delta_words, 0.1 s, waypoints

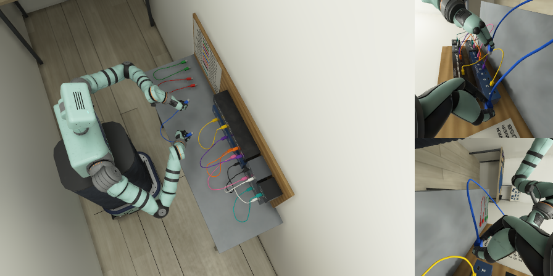R -74 1576 604, 59 71 38, -54 0 84, 4, tips 13 26 104, 13 49 106, 6 38 52. L -91 1516 763, 49 71 51, -72 0 70, 4, tips 13 -27 104, 14 -49 105, 6 -38 53. Base. Camera 2576, 2 94 35, 100 -2 0

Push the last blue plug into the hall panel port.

R right 1 near 2 cw 1 close 4t501511497i502488496m500500500 L right 1 near 2 cw 1 close 4t501490497i502510496m500500500 B500499500
